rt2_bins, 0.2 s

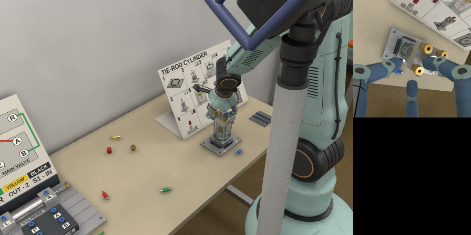R 382 -49 196, 36 -26 -90, 0 -96 28, 36, tips 0 -26 147, 22 13 147, -22 13 146. Base. Camera -307 653 916, 64 -47 -61, -60 -80 0

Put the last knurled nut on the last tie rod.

0 138 160 130 134 136 128 188 128 128 128 128 128 128 128 128 128 128 128 128
